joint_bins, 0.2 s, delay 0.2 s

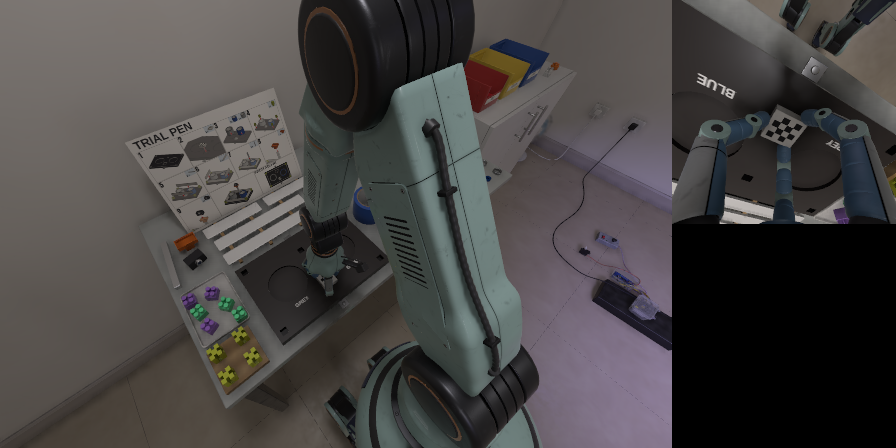R joints 4 22 138 5 12 -100, 299 -23 37, -1 1 -100, 0 100 1, 41, tips 0 -27 147, 26 15 147, -25 14 147. Torso joints 270. Base. Camera 30 163 710, 46 -38 -80, -63 -78 0

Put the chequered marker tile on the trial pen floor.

128 128 128 128 128 128 97 128 125 128 129 129 128 127 129 128 128 128 128 128
